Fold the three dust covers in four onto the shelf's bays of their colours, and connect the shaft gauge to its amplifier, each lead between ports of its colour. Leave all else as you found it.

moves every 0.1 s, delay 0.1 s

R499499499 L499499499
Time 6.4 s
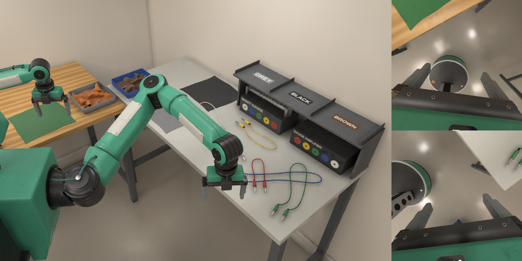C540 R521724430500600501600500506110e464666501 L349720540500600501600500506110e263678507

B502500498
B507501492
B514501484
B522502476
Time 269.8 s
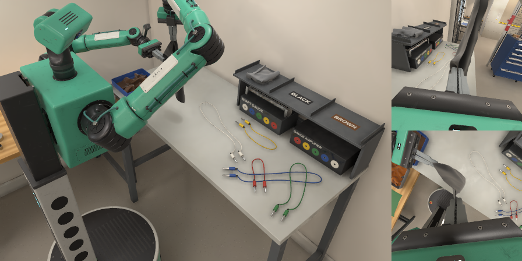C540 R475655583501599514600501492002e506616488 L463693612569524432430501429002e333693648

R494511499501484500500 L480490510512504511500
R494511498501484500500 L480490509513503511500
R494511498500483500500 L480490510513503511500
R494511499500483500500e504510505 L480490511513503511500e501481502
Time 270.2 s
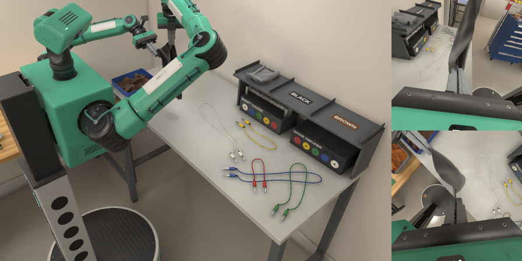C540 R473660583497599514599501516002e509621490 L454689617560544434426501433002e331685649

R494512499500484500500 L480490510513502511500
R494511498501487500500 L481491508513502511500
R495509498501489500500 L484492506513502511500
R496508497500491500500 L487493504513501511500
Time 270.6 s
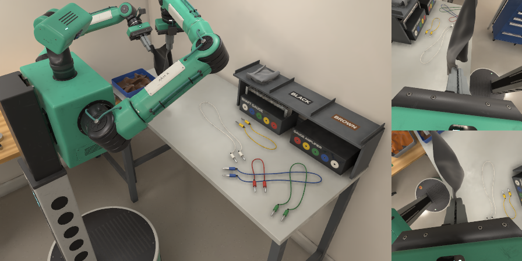C540 R470666584494599512593501538002e511625491 L446686622549565442423501436002e330678649

R495508497499493500500 L488494502513500511500
R495507497499494499500 L489494501513500511500
R495506497500494499500 L488493501514500511500
R496507497500494500500 L488493501514500511500
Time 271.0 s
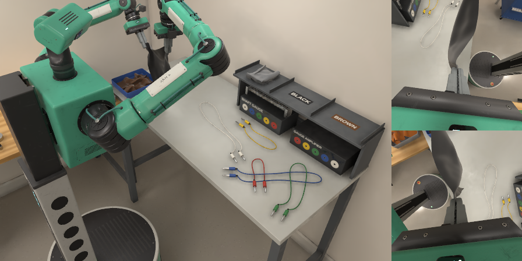C540 R468669583493599511588501548002e512628493 L441683624537581455423500436002e334673650

R496507497500494500500 L489493501513500510500
R496507497500494500500 L489493501513500510500e513485501
R495507497499494499500 L488493502514500511500e513485501
R496507497499494499500 L488493502513500511500e513487501
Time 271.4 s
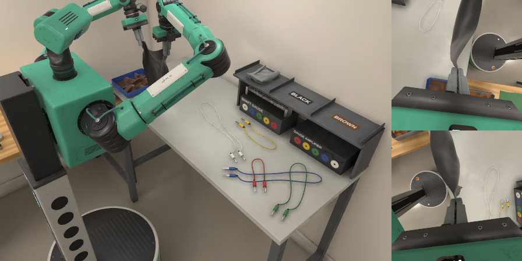C540 R467672583493599510583501556002e513630494 L436681625524593472423501436002e339667651

R496506497500494499500 L489493501512500510500e515487500
R497505497500495500500 L491494501510501508500e510489500
R497503497500497500500 L494495500507501506500e508488499
R498501498500498500500 L497497499504500503500
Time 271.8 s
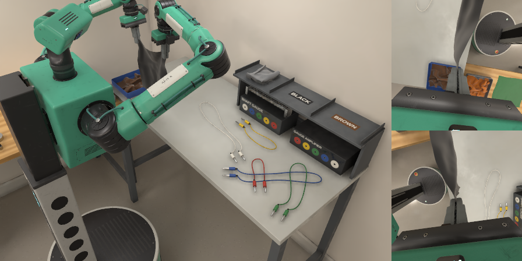C540 R465675582493599508578500562002e513631495 L431678627510599489423501436002e343662651

hold
hold
hold
hold
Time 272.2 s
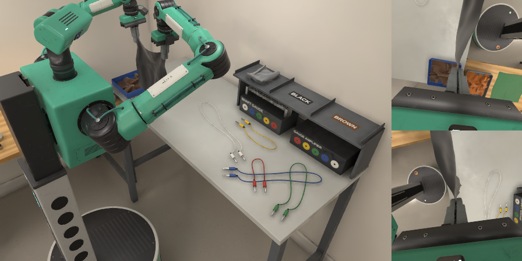C540 R465676582493599508577500564002e513632495 L431678627508599492423501436002e344660651

hold
hold
hold
hold
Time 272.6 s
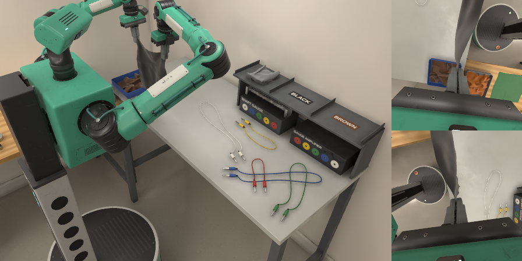C540 R465676582493599508577500564002e513632495 L431678627508599492423501436002e344660651

hold
hold
hold
R501501494500503500500 L504500497500503500500
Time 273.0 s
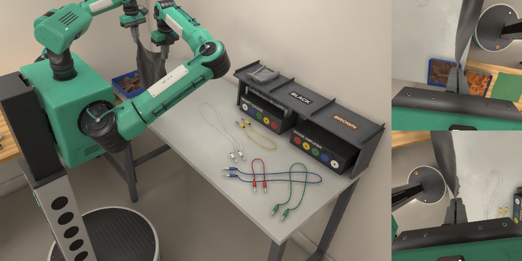C540 R465676582493599508577500564002e513632495 L431678627508599492423501436002e344660651

R501502488499506500500e502497492 L510501495501506500500
R503503480499509500500e504495485 L519503492501510501500e522496501
R504504474499513499500 L526504489501513501500e527488499
R505506471499516499500 L531505487501516501500e530490499
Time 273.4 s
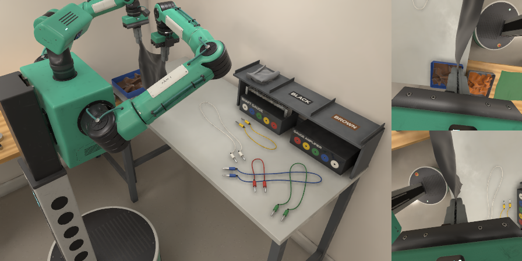C540 R465677578494600508582501557002e514630491 L435679626506599492418501443002e348659651

R504506471498516499500 L532506486502517500500e536495498
R502506471498517500500 L533507486502517500500e538498497
R502507473498517500500 L534506486502517500500
R502507473498517500500 L535506484502517500500
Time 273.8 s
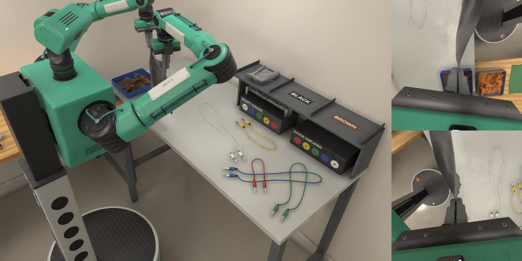C540 R467680566497600507593500536002e516628481 L448682621503600493407500464002e362656650

R502506474498517500500 L535506483502517500500
R501506474498517500500 L535506482501517499500
R501506476498517500500 L534506481501517499500
R500506478498517500500 L535506480502517499500e539499487
